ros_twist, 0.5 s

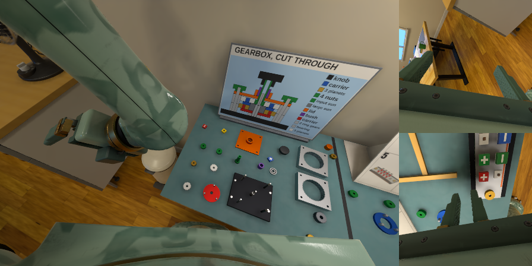R 110 -667 845, 2 0 -100, -99 17 -2, 20. L 291 242 1047, 3 85 -53, 20 -52 -83, 110. Base. Camera 157 3 1313, 56 3 -83, 5 -100 0

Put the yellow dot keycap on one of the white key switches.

right_twist: {linear: {x: 0.143, y: 0.195, z: 0.001}, angular: {x: 0.00, y: 0.01, z: 0.31}}
right_gripper: {position: 0.020}
left_twist: {linear: {x: 0.000, y: 0.000, z: 0.000}, angular: {x: 0.00, y: 0.00, z: 0.00}}
left_gripper: {position: 0.110}
cmd_vel: {linear: {x: 0.000, y: 0.000}, angular: {z: 0.000}}
